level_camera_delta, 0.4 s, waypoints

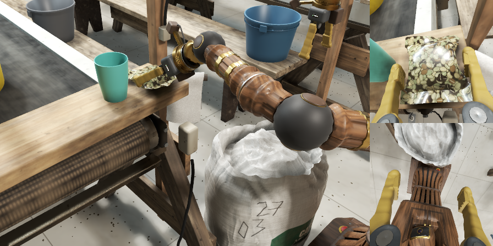R 372 436 964, 0 100 0, 74 0 68, 100. L -76 463 864, -64 58 51, 63 0 78, 100. Camera 1344, 1 59 81, 100 -1 0

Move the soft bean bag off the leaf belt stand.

R500500500 L498510502501500500500
